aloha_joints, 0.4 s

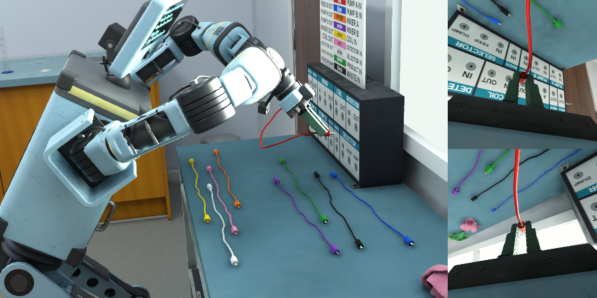R joints 153 38 -105 101 -105 87 -96, 619 -235 1075, 59 -26 -76, 39 92 -1, 13. L joints 156 9 -109 84 -95 85 -86, 619 56 1073, 59 26 -77, -38 92 1, 13. Torso joints 343. Base. Camera 194 -1692 1540, 12 94 -32, 99 -14 -6
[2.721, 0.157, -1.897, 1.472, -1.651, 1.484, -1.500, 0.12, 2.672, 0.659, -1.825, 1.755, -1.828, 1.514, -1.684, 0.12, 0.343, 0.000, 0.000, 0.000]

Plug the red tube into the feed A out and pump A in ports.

[2.722, 0.157, -1.897, 1.473, -1.651, 1.485, -1.499, 0.00, 2.673, 0.660, -1.824, 1.757, -1.828, 1.515, -1.683, 0.00, 0.343, -0.001, 0.067, -0.002]
